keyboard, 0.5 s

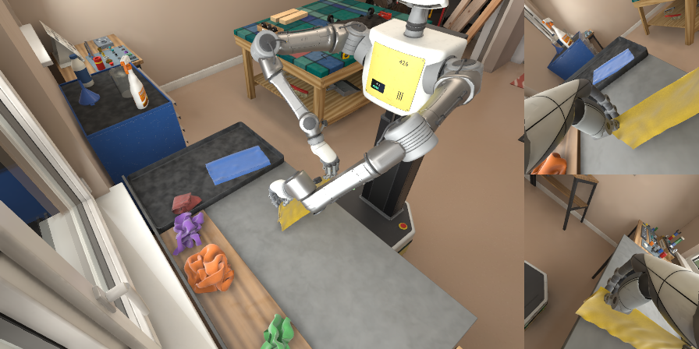R 209 918 886, 0 100 0, 60 0 -80, 0, tips 18 46 132, 25 62 134, 6 62 135, -11 59 131. L 16 918 737, 0 100 0, 60 0 -80, 0, tips 18 -44 133, 25 -58 135, 7 -60 135, -11 -54 132. Base. Camera 1061, -5 72 70, 100 7 0

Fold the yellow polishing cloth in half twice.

R> d5 r13 w3 thumb 1 0 0 index -1 -3 0 ring 0 -2 0 L> d3 r13 w4
